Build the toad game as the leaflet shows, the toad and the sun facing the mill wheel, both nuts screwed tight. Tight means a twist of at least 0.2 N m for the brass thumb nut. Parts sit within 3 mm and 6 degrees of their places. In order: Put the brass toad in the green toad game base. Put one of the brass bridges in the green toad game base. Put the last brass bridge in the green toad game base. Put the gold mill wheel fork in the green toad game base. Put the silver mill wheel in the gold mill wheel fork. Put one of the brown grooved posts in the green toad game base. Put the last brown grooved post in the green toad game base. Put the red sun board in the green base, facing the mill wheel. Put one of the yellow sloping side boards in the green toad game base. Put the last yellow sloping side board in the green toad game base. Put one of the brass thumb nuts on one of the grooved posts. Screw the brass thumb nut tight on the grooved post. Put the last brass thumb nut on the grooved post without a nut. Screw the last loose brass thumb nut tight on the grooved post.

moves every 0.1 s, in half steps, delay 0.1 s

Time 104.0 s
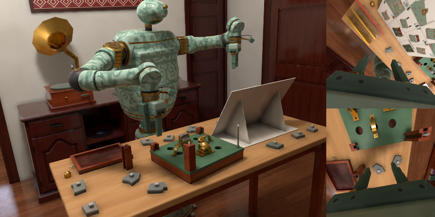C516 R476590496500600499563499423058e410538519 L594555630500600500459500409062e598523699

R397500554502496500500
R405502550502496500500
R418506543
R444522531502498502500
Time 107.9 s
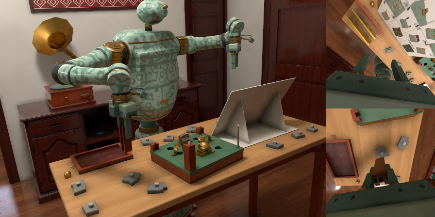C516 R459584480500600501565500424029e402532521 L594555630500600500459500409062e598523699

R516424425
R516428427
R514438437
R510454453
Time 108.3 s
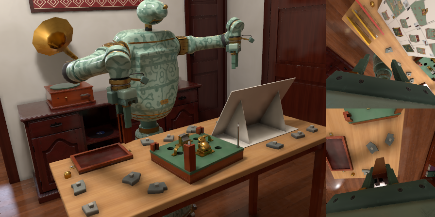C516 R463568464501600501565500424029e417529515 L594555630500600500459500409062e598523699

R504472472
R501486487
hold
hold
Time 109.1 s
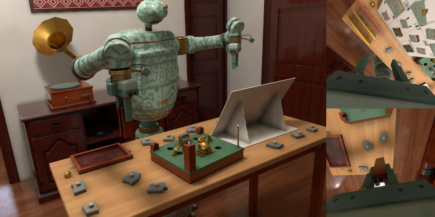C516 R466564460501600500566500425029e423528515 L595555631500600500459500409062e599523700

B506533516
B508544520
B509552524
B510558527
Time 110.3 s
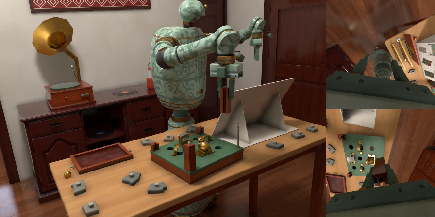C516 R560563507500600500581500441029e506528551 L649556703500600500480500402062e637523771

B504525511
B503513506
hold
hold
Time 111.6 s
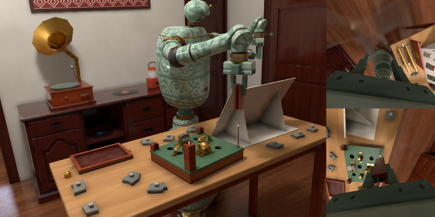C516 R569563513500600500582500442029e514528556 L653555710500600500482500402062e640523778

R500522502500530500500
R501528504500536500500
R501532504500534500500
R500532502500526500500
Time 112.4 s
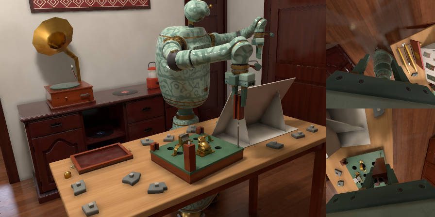C516 R569575514500600500558500419029e512532556 L653555710500600500482500402062e640523778

hold
hold
hold
R498502500
R498506502
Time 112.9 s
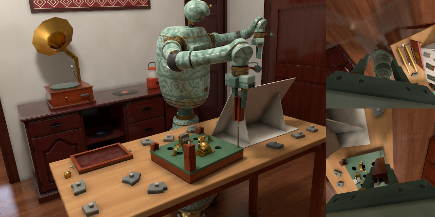C516 R569576514500600500558500419029e512532556 L653555710500600500482500402062e640523778

R498508502
R498510502
R498510500500498498500
R498508500
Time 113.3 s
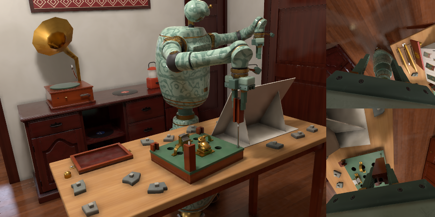C516 R569578514500600500559500419029e511533556 L653555710500600500482500402062e640523778

R498508500
R498510502
R500508500
R500504500
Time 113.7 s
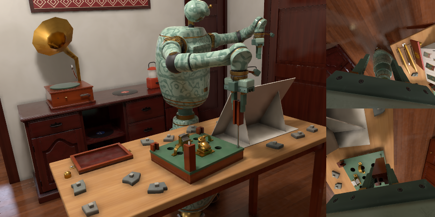C516 R569580514501600500559500419029e511534556 L653555710500600500482500402062e640523778

hold
hold
R498518500
R498538500
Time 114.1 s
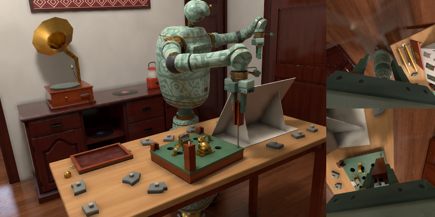C516 R569583514501600500559500419029e511534556 L653555710500600500482500402062e640523778

R498552500
R500554502
R500556502
R498556500
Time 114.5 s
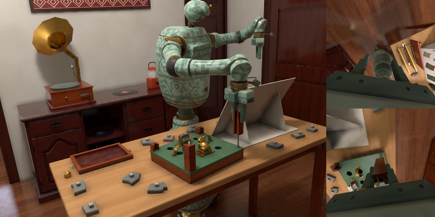C516 R569593514501600500559500419029e511539557 L653555710500600500482500402062e640523778

R498552500
R500542500
R500524502
hold
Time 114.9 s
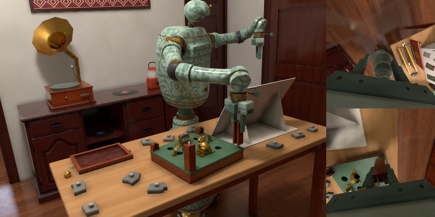C516 R569602514501600500559500419029e512543558 L653555710500600500482500402062e640523778

hold
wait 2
R500500500
R498504498500502502500
R498508498
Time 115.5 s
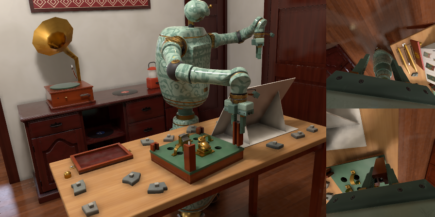C516 R569603514501600500559500419029e512543558 L653555710500600500482500402062e640523778

R498508498
R498508500
R498510500
R498510500
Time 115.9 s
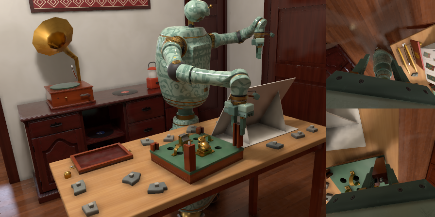C516 R569604514501600500558500419029e512544558 L653555710500600500482500402062e640523778

R498510500
R498508500
hold
hold
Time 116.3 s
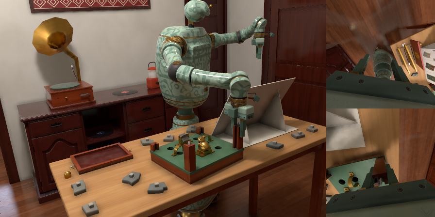C516 R569606514500600500558500419029e513544559 L653555710500600500482500402062e640523778

R498500500500500500517
hold
hold
hold
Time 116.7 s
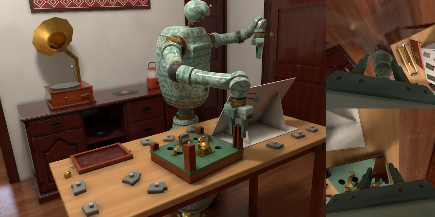C516 R569606514500600500558500419046e512544559 L653555710500600500482500402062e640523778

R500488500
R500468500
R500448500
R500438500
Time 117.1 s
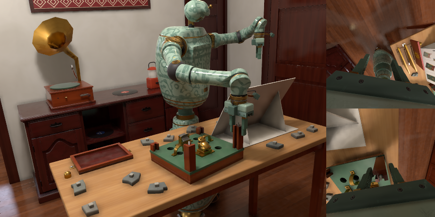C516 R569601514500600500558500419046e512542558 L653555710500600500482500402062e640523778

R498428500
R500416500
R500402500
R500394500
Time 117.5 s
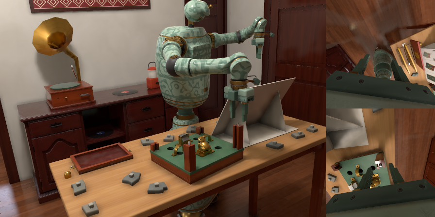C516 R569584514501600500558500419046e511536557 L653555710500600500482500402062e640523778

R500388500
R500388500
R504390507
R511394520
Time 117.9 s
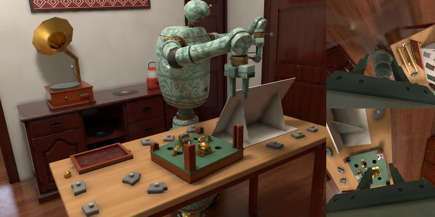C516 R569558515501600500558500419046e514526556 L653555710500600500482500402062e640523778

R520418543498502502488
R532450567
R540482585500502500500
R544508595502502500500
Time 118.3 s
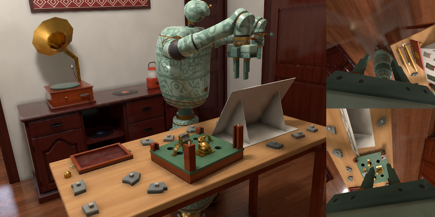C516 R575548527500600499557499418034e514519556 L653555710500600500482500402062e640523778

R545524599502504500500
R548530602
R548530602502502500500
R547530600502502500500
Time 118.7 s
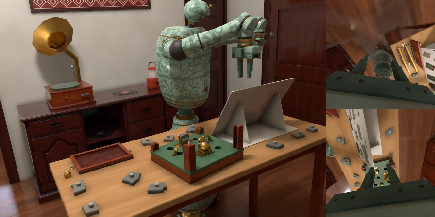C516 R585554547500600499556499417034e517520556 L653555710500600500482500402062e640523778

R545530600502502500500
R548530602504502499500
R548530602504504499500
R548530602
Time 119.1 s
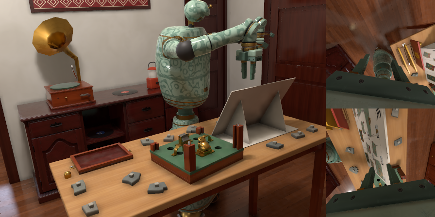C516 R595560568500600499554500416034e526521558 L653555710500600500482500402062e640523778

R545528600502502500500
R545528600
R545528600502502498500
R547528600500504498500
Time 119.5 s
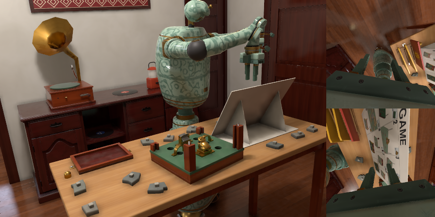C516 R605566588500600500552500415034e539523562 L653555710500600500482500402062e640523778

R545526599e574516537
R545526600502502500500
R547528598
R547528598502502498500
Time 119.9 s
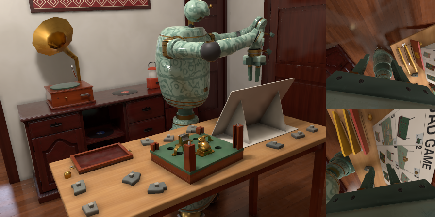C516 R615572609499600500551500414034e555525570 L653555710500600500482500402062e640523778

R545528599502504498500
R544530597
R537544584
R528566561e535552547
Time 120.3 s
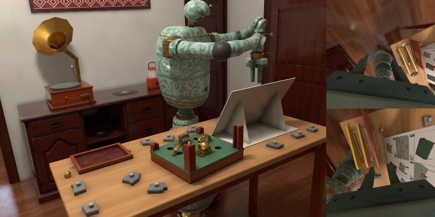C516 R624579628499600500549500413034e569528583 L653555710500600500482500402062e640523778

R516582535
R505588515
R500578502500502498500
R500560498
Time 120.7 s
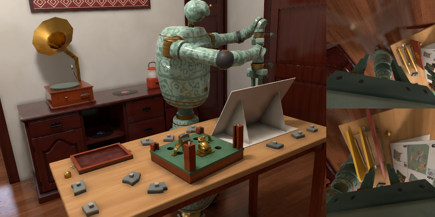C516 R626598633500600500548500412034e570541588 L653555710500600500482500402062e640523778

R500538498
R498518498
hold
hold
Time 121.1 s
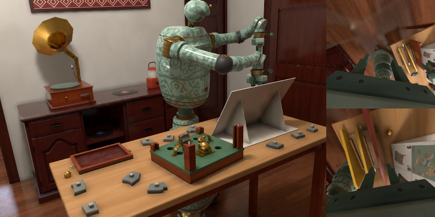C516 R626601633500600500548500412034e570544588 L653555710500600500482500402062e640523778

hold
hold
R496518501500498500500
R492540500500496500500
R492554500
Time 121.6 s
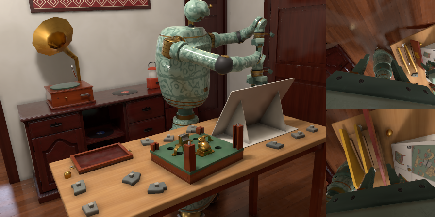C516 R626605633500600500550500413034e569547589 L653555710500600500482500402062e640523778

R496556499
R498546502
R498532500
R498516500
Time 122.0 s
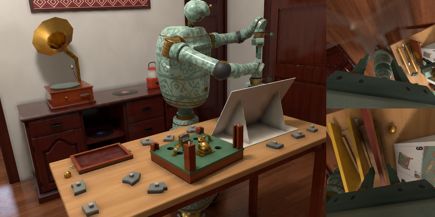C516 R625614633500600500550500413034e568552590 L653555710500600500482500402062e640523778

hold
R500498500
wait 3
R500500500500500500466
hold
hold
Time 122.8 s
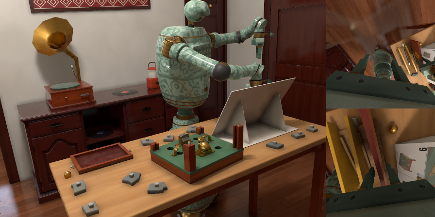C516 R625616633500600500550500413034e568553590 L653555710500600500482500402062e640523778

R498498500
hold
hold
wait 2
R500486500
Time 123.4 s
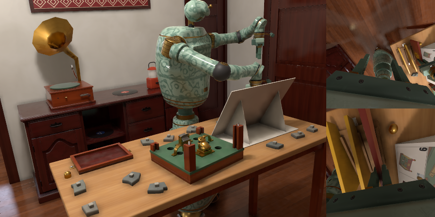C516 R625616633500600500550500413009e568553590 L653555710500600500482500402062e640523778

R500466500
R500442500
R498424500
R500406500
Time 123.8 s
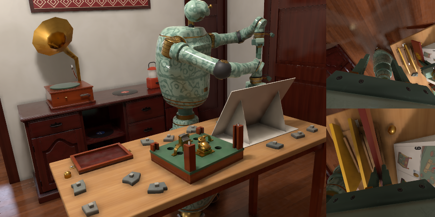C516 R625608633500600500550499413009e569546588 L653555710500600500482500402062e640523778

R500392500e509438488
R500386500e510430490
R500382500
R500382500
